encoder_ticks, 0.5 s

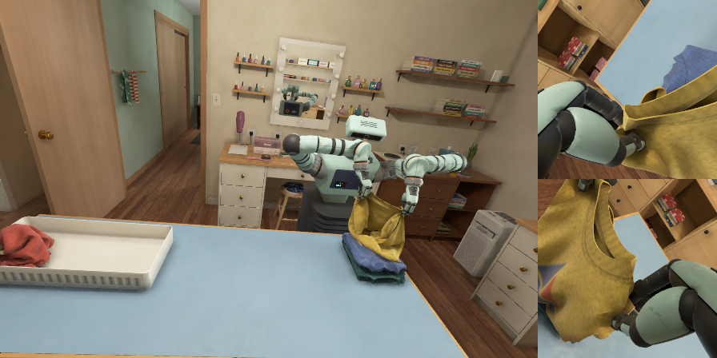R joints 129 65 -76 125 130 -100 109, 410 -72 1063, -17 -3 -98, 96 20 -18, 0, tips 13 38 102, 19 47 106, 5 44 105. L joints 126 63 -84 112 121 -91 92, 495 84 1044, -17 3 -98, -96 21 17, 0, tips 15 -37 103, 18 -48 106, 4 -39 103. Torso joints 158. Base. Camera 1303 -602 1514, -91 12 -41, 8 99 11
3520,2791,1186,3470,3524,915,3287,0,13,38,102,19,47,106,5,44,105,3484,2769,1098,3317,3429,1009,3097,0,15,-37,103,18,-48,106,4,-39,103,158,0,0,2048

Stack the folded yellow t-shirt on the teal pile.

3460,2771,1174,3421,3466,934,3234,0,19,69,82,15,19,89,4,32,98,3453,2750,1091,3298,3398,1026,3085,0,19,-72,79,16,-19,90,4,-31,97,158,0,0,2048
